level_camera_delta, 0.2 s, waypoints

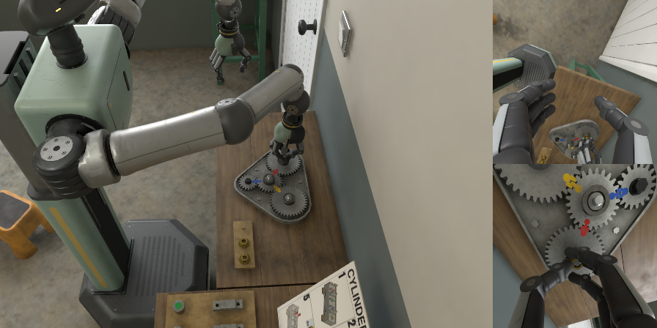R 115 1033 861, -7 100 1, -98 -7 19, 13, tips 0 -12 144, 23 -6 141, 0 18 147, -23 -5 141. L -59 900 1116, 0 100 0, 94 0 33, 60, tips 0 40 145, 23 -38 147, 0 -38 147, -23 -38 147. Base. Camera 1093, -1 78 62, 100 1 0

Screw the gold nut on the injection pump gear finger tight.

R497502502500546500487t500520489i500500500m500478491r500501500 L500500500500500500499t500500500i500500500m500500500r500500500 B500500500
